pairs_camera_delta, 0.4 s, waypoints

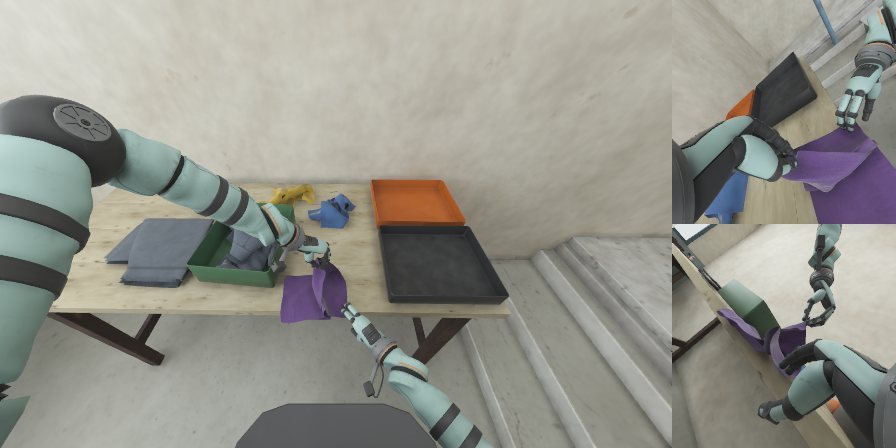R 36 273 633, -38 15 91, -43 -90 -4, 51, tips 13 7 104, 18 71 105, 4 71 105. L -47 112 609, 1 72 70, -94 24 -24, 0, tips 14 -35 103, 18 -46 105, 3 -45 104. Base. Head 0 40. Camera 1428, 0 -71 -70

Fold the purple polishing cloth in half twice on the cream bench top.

R: position x=-7 y=-11 z=-5 grip=-36 thumb thumb_x=+0 thumb_y=+18 thumb_z=+0 index index_x=+0 index_y=-20 index_z=+0 middle middle_x=+0 middle_y=-20 middle_z=+0 | L: position x=+0 y=+0 z=+0 thumb thumb_x=+0 thumb_y=-7 thumb_z=-3 index index_x=+0 index_y=+6 index_z=-2 middle middle_x=+0 middle_y=+2 middle_z=-1 | base forward=+0 left=+0 turn_left=+0.0
